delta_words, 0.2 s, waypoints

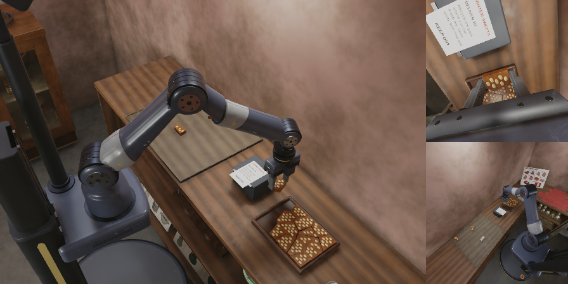R 218 1013 858, 0 100 0, 83 0 55, 51. Base. Camera 1130, 0 69 72, 100 0 0

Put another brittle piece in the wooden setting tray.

R right 27 down 16 near 15 tipaway 0 close 4 B500500500
